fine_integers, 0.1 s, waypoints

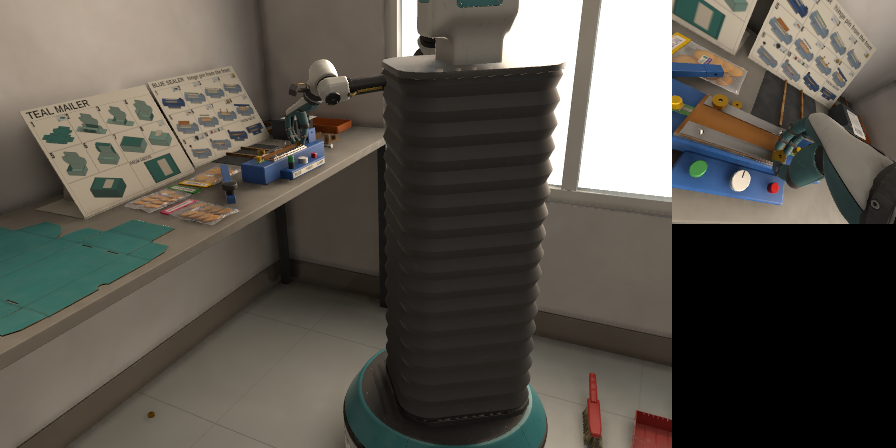R 339 -447 869, 1 0 -100, 65 -76 0, 15, tips 15 32 124, 24 62 125, 6 62 125, -10 41 57, -22 41 52. Base. Camera 395 1231 1277, -9 -92 -38, -99 11 -5
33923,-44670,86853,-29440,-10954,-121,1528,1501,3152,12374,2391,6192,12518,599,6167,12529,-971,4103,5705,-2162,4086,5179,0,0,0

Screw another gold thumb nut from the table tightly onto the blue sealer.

33836,-44793,86721,-31403,-254,-2,0,1496,3592,12285,2298,5954,12457,600,5927,12467,-976,4209,5675,-2100,4023,5255,9,73,0
